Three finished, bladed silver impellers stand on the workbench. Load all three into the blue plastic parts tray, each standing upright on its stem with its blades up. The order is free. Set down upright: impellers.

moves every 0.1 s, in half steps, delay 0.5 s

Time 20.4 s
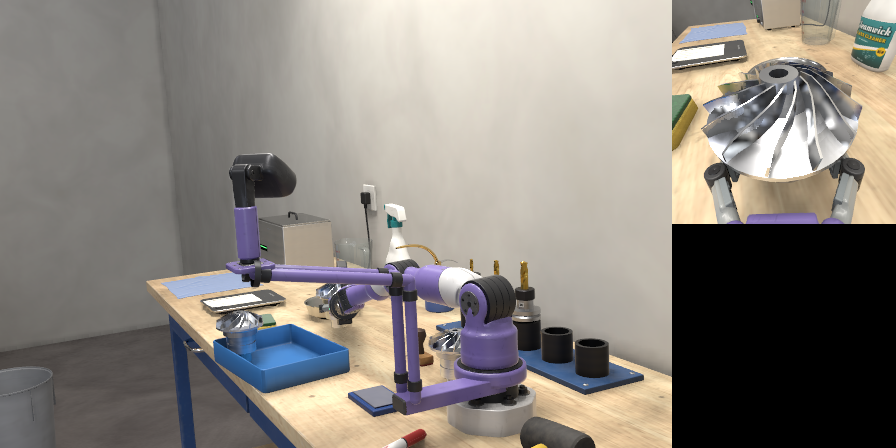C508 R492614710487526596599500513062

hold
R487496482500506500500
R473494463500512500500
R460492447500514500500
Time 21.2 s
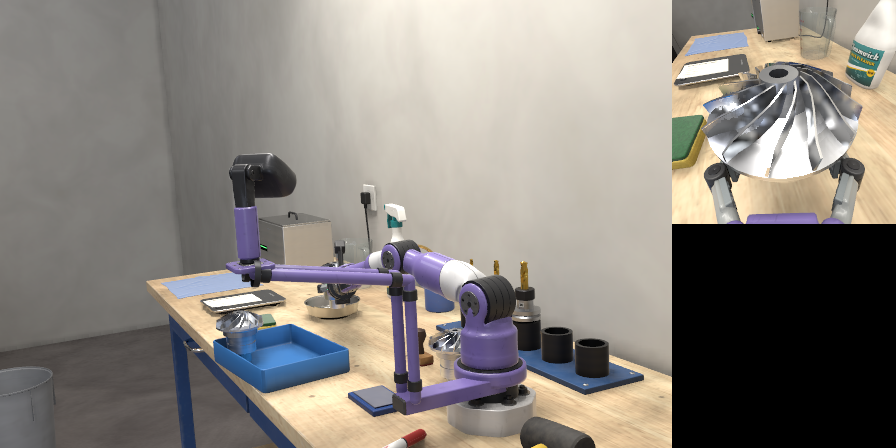C508 R490605708490526596599500510062

R460494407500516500500
R470496413500512500500
R476500419500510500500
R481504427500508500500
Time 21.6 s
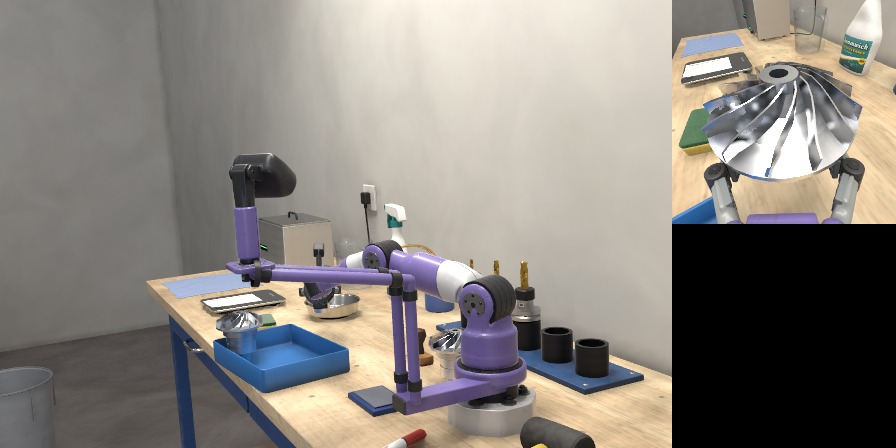C508 R479603692502526597600500498062

R484510435500508500500
R490518452500506500500
R495522468500504500500
R498514485
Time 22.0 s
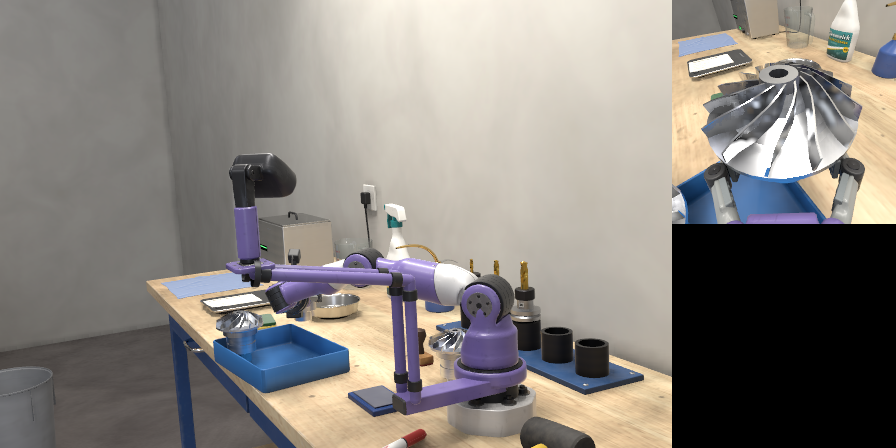C508 R471602672512525596599500488062

hold
R502498499
hold
hold
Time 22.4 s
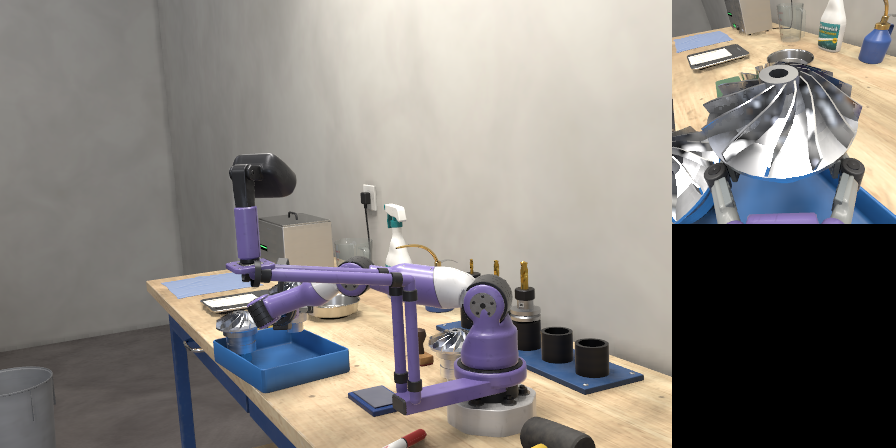C508 R468606658517526595598501483062

R498518501
R498536501
R501540502
R500536500
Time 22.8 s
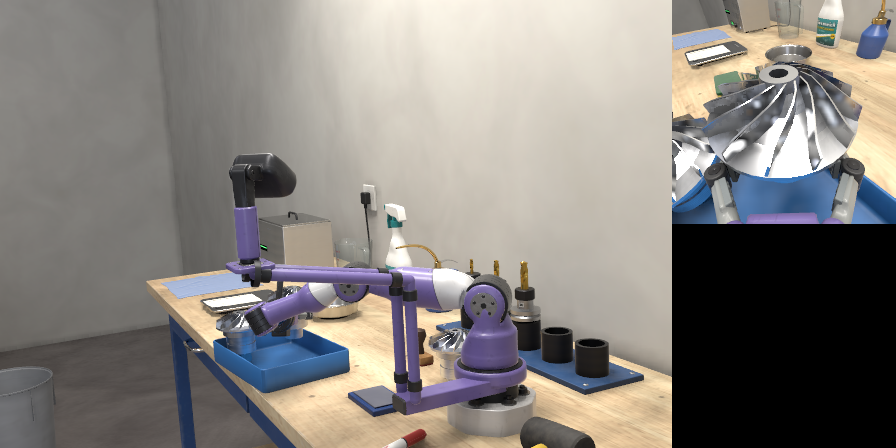C508 R468607658517526595598501482062

R500530500
R500522500
R499516498
R499514498500500500519
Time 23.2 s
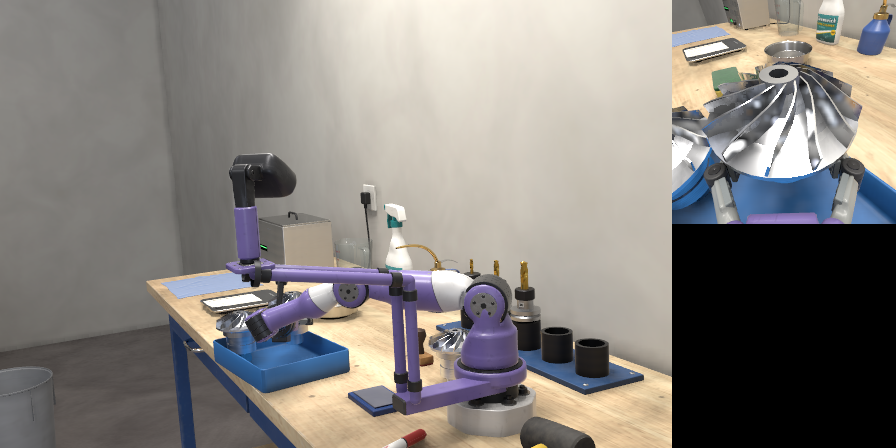C508 R468612658517526595598501482062

hold
hold
hold
hold
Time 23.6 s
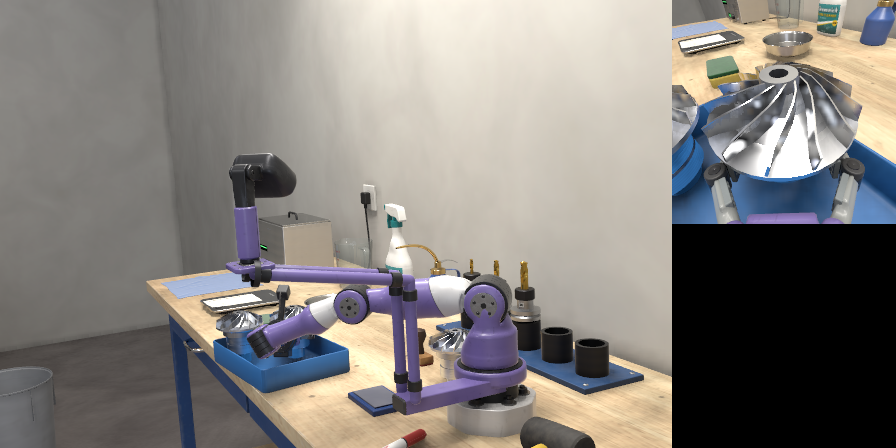C508 R468619658517526595598501482062

hold
hold
hold
R498498492496500500500
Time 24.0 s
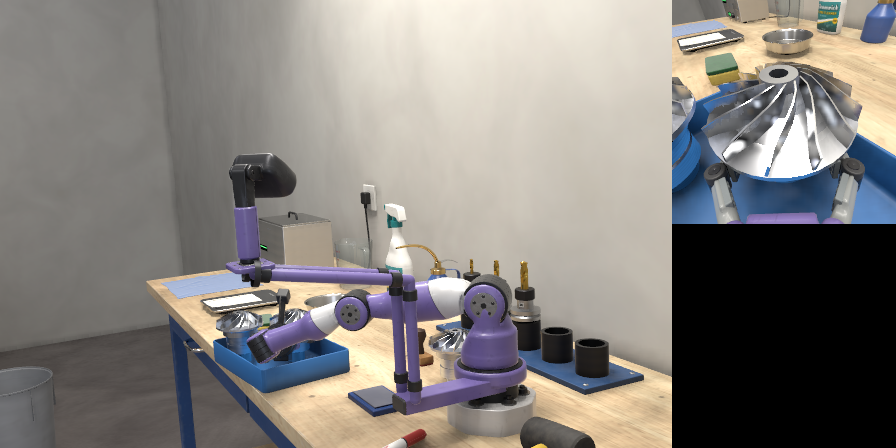C508 R468620658517526595598500482066

R496496482491500501500
R494492471488500503500
R492486460483500503500
R493476439477502505500
